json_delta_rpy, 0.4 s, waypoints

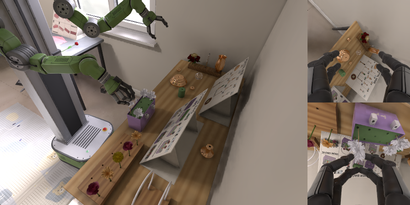R 582 -43 966, 71 13 -69, -20 98 -1, 20, tips 18 -18 145, 18 18 145, -18 6 141, -18 -6 141. L 510 538 1095, 53 41 -74, 58 46 67, 95, tips 18 56 147, 18 -55 147, -18 -55 147, -18 55 147. Base. Camera 909 -557 1535, -26 66 -70, 92 38 2

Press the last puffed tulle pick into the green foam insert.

{"right": {"position": {"x": 3.6, "y": -2.7, "z": -20.0}, "rotation": {"roll": 0.5, "pitch": 0.4, "yaw": 0.1}, "grip": 0.05, "thumb": {"thumb_x": 0.0, "thumb_y": 14.2, "thumb_z": -5.9}, "index": {"index_x": 1.0, "index_y": -19.3, "index_z": -7.9}, "middle": {"middle_x": 0.0, "middle_y": -6.7, "middle_z": -2.9}, "ring": {"ring_x": 0.0, "ring_y": 6.7, "ring_z": -2.9}}, "left": {"position": {"x": 0.7, "y": 0.0, "z": -0.1}, "rotation": {"roll": 0.1, "pitch": -0.7, "yaw": -0.1}, "grip": 0.76, "thumb": {"thumb_x": 0.0, "thumb_y": 0.5, "thumb_z": 0.0}, "index": {"index_x": 0.0, "index_y": -0.5, "index_z": -0.1}, "middle": {"middle_x": 0.0, "middle_y": -0.3, "middle_z": 0.0}, "ring": {"ring_x": 0.0, "ring_y": 0.3, "ring_z": 0.0}}, "base": {"forward": -0.2, "left": 0.7, "turn_left": 0.0}}
